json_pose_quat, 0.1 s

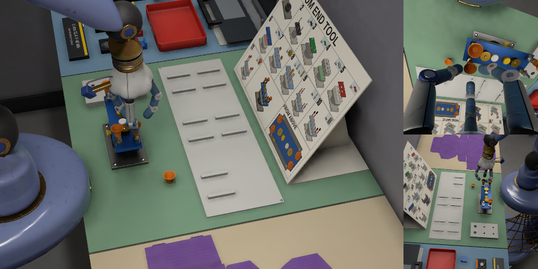R 349 56 147, 4 6 -100, 33 94 7, 34, tips 0 -25 147, 21 12 146, -22 12 147. Base. Camera 162 -987 1092, 22 69 -69, 95 -31 0
{"arm": {"position": [0.349, 0.056, 0.147], "rotation": [0.016, 0.170, 0.985, 0.032], "gripper": 0.034, "thumb": [0.000, -0.025, 0.147], "index": [0.021, 0.012, 0.146], "middle": [-0.022, 0.012, 0.147]}, "base": [0.000, 0.000, 0.000]}

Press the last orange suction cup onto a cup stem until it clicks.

{"arm": {"position": [0.363, 0.039, 0.159], "rotation": [0.012, 0.196, 0.980, 0.026], "gripper": 0.037, "thumb": [0.000, -0.026, 0.147], "index": [0.023, 0.013, 0.146], "middle": [-0.024, 0.013, 0.147]}}
